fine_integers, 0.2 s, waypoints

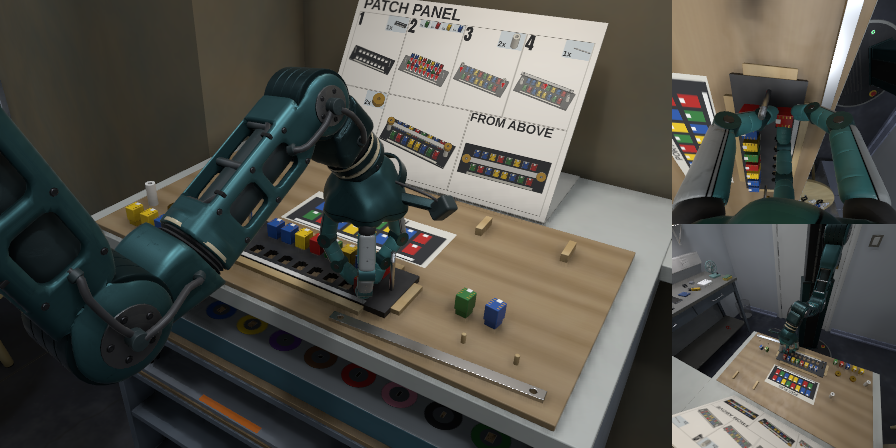R 422 -258 36, 0 0 -100, -61 79 0, 14, tips 0 -16 151, 16 9 152, -10 6 149. Base. Camera -178 -289 464, 86 9 -51, 10 -99 0
42189,-25766,3563,-10147,29691,45,1432,0,-1607,15141,1614,932,15178,-1011,584,14878,0,0,0

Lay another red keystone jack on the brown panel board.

41670,-26741,3680,-10154,29721,-25,0,0,240,14091,-1029,-614,13432,665,-381,13754,5,0,5
